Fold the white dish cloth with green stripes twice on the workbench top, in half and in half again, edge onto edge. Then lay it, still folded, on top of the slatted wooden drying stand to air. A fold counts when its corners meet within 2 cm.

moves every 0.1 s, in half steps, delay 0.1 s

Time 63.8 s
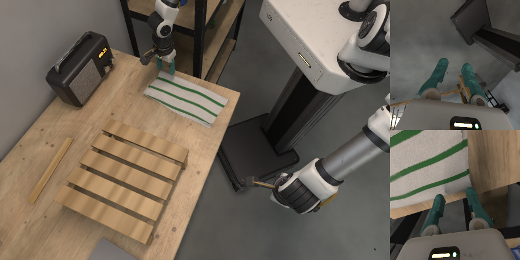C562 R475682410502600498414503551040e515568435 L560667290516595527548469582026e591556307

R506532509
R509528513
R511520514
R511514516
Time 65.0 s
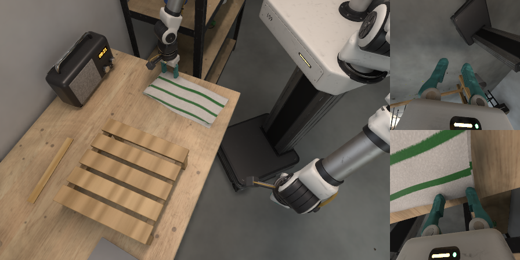C562 R478692415502600499414502551040e514573436 L560667290516595527548469582026e591556307

R502494502500500498500
R500484500
R495470495
R488462490
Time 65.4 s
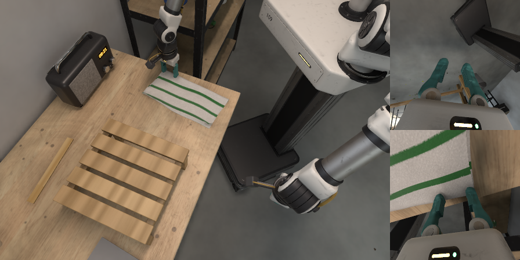C562 R478689415502600498414503551040e514571436 L560667290516595527548469582026e591556307

R472462481497500496500
R458470473497500494500
R445478470497500494500
R445482468495500495500
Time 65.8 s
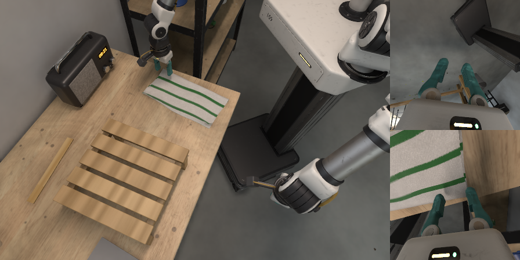C562 R470683409505600497414506551040e514573436 L560667290516595527548469582026e591556307

R454484474495500495500
R470488481497500496500
R484494491
hold
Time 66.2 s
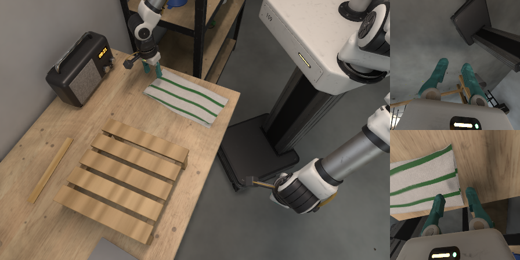C562 R462681405508600495414510551040e513578435 L560667290516595527548469582026e591556307

hold
hold
R502504502
R504514501
R504526501
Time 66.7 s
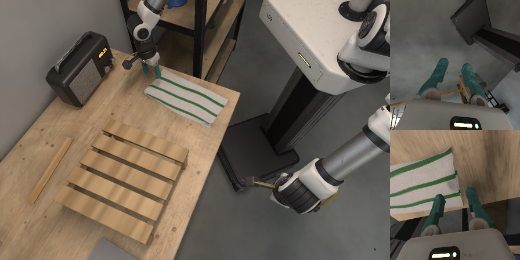C562 R462681405508600495414509551040e512579435 L560667290516595527548469582026e591556307

R504534501
R504536501
R504536501500502500500
R504530501
